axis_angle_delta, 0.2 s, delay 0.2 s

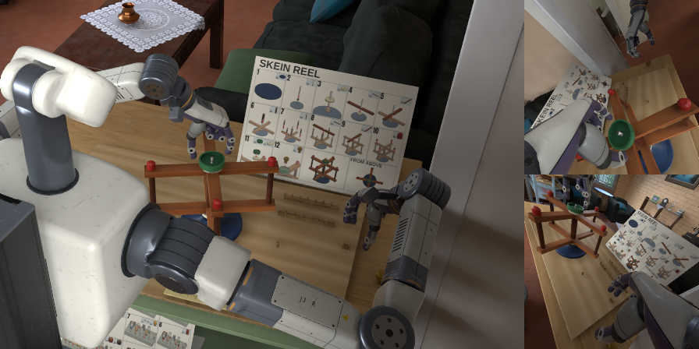R 477 -417 881, -15 18 -97, 74 68 1, 66, tips 16 4 125, 24 85 126, 6 84 125, -10 40 66, -21 40 59. L 492 -61 954, 1 -1 -100, -61 79 -1, 42, tips 16 -7 125, 15 -84 126, 6 -44 63, -10 -43 56, -22 -41 51. Base. Camera -631 -614 1928, 72 28 -64, 40 -92 6

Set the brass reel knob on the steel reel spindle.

right position: 2.5 -6.0 -7.6; rotation: -0.58 -0.57 0.58 14.6; gripper: 4.1; thumb: 0.0 1.5 -0.1; index: 0.0 -1.1 0.0; middle: 0.0 -1.1 0.0; ring: 0.0 0.0 0.0; little: 0.0 0.0 0.0
left position: -0.8 7.9 2.8; rotation: -0.59 0.60 0.54 12.3; gripper: 4.6; thumb: -0.1 0.2 0.0; index: 0.0 -0.4 0.0; middle: 0.0 0.1 1.0; ring: 0.0 0.2 0.7; little: 0.1 0.2 0.7
base: 0.0 0.0 0.0
